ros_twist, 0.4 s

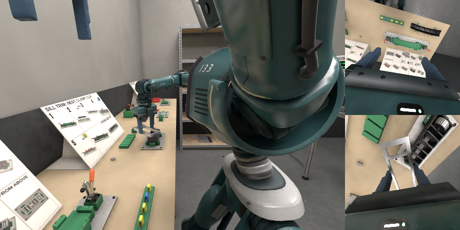R 348 -283 106, 0 0 -100, -70 -72 0, 57. L 359 211 456, 0 0 -100, 0 100 0, 110. Base. Camera 193 468 386, 3 -96 -27, -100 -2 -2

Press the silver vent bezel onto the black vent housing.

right_twist: {linear: {x: -0.019, y: -0.065, z: -0.003}, angular: {x: 0.01, y: 0.00, z: -0.70}}
right_gripper: {position: 0.047}
left_twist: {linear: {x: 0.000, y: 0.000, z: 0.000}, angular: {x: 0.00, y: 0.00, z: 0.00}}
left_gripper: {position: 0.110}
cmd_vel: {linear: {x: 0.000, y: 0.000}, angular: {z: 0.000}}
